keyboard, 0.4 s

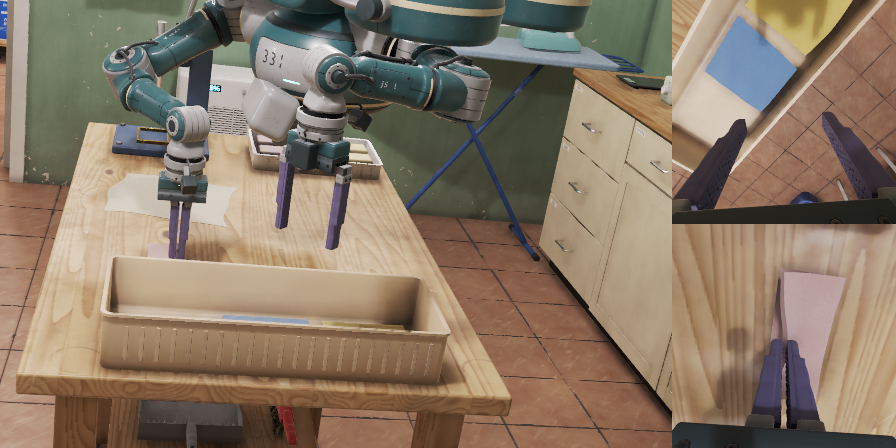R -179 713 1663, 0 100 0, -99 0 -14, 4. L 31 525 1360, 0 100 0, 80 0 -60, 80. Camera 752, 5 35 93, 99 -14 0

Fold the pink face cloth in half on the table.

R> d1 f2 z2
